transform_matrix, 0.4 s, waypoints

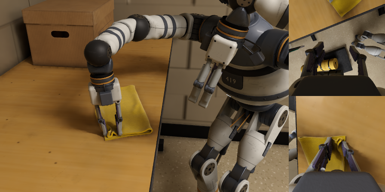R 551 -64 26, -8 7 -99, 90 -43 -10, 29. L 413 152 190, 11 -24 -97, -91 -42 0, 75. Camera 901 547 494, -54 -70 -46, -79 61 0
right matrix: 0.438 0.896 -0.078 0.551 0.899 -0.433 0.071 -0.064 0.030 -0.101 -0.994 0.026; gripper: 0.029
left matrix: 0.407 -0.907 0.109 0.413 -0.875 -0.421 -0.238 0.152 0.262 0.001 -0.965 0.190; gripper: 0.075

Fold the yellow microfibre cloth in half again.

right matrix: 0.437 0.896 -0.073 0.546 0.899 -0.432 0.073 -0.063 0.034 -0.098 -0.995 0.026; gripper: 0.054
left matrix: 0.416 -0.903 0.111 0.413 -0.872 -0.430 -0.234 0.152 0.259 0.000 -0.966 0.190
